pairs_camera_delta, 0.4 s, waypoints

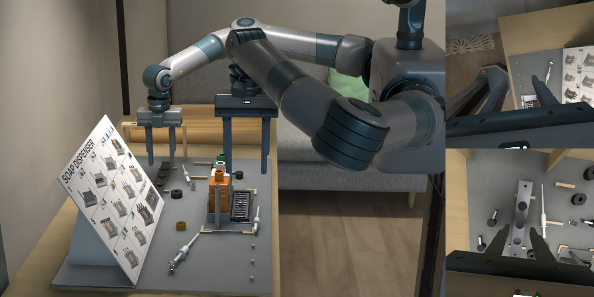R -185 38 1943, 1 93 36, 100 2 -7, 53. L 50 39 1362, 1 93 37, -100 -2 7, 63. Base. Camera 1661, -1 -93 -37

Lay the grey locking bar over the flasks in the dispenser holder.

R: position x=+1 y=+43 z=+17 grip=+10 | L: position x=+0 y=+0 z=+0 | base forward=+0 left=+0 turn_left=+0.0
